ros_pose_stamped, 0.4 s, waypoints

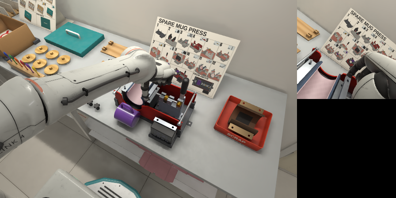R 639 -2 150, 0 0 -100, 100 1 0, 64, tips 22 8 177, 22 123 178, 9 64 89, -14 60 80, -31 60 72. Base. Camera 223 -234 730, 50 31 -81, 51 -86 -2
pose: {position: {x: 0.6390, y: -0.0023, z: 0.1495}, orientation: {x: -0.704, y: -0.710, z: -0.002, w: 0.002}}
gripper: {position: 0.0642}
thumb: {thumb_x: 0.0215, thumb_y: 0.0083, thumb_z: 0.1765}
index: {index_x: 0.0221, index_y: 0.1235, index_z: 0.1779}
middle: {middle_x: 0.0088, middle_y: 0.0642, middle_z: 0.0888}
ring: {ring_x: -0.0144, ring_y: 0.0598, ring_z: 0.0796}
little: {little_x: -0.0313, little_y: 0.0595, little_z: 0.0721}
base: {forward: 0.0000, left: 0.0000, turn_left: 0.000}

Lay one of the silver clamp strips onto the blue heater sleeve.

pose: {position: {x: 0.6397, y: -0.0023, z: 0.1443}, orientation: {x: -0.704, y: -0.710, z: -0.002, w: 0.002}}
gripper: {position: 0.0483}
thumb: {thumb_x: 0.0223, thumb_y: 0.0293, thumb_z: 0.1756}
index: {index_x: 0.0232, index_y: 0.1031, index_z: 0.1769}
middle: {middle_x: 0.0088, middle_y: 0.0642, middle_z: 0.0887}
ring: {ring_x: -0.0147, ring_y: 0.0602, ring_z: 0.0793}
little: {little_x: -0.0308, little_y: 0.0595, little_z: 0.0721}
base: {forward: 0.0001, left: 0.0002, turn_left: 0.001}
